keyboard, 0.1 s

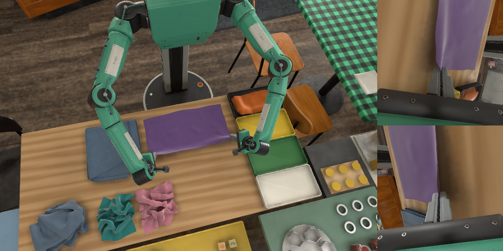R -136 1258 396, 12 73 67, 19 65 -74, 2. L 272 1253 501, -42 73 53, -18 -65 74, 2. Base. Camera 1293, 3 91 41, 100 -3 0

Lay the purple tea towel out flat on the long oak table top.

R> f2 s5 L> d2 f2 s4
